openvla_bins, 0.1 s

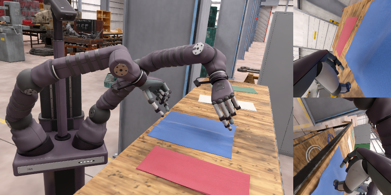R 67 51 873, 54 84 1, 42 -28 87, 24, tips 15 13 140, 15 70 140, 7 35 80, -9 32 70, -22 32 63. L 287 90 788, 42 90 5, 43 -25 87, 24, tips 15 -14 140, 15 -71 141, 6 -35 80, -9 -32 70, -22 -32 63. Camera 1575, 7 -95 -32

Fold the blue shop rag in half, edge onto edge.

128 128 128 128 128 128 54 128 128 128 128 128 128 128 128 128 128 128 128 128 128 128 128 128 128 128 128 128 54 128 128 128 128 128 128 128 128 128 128 128 128 128 128 128
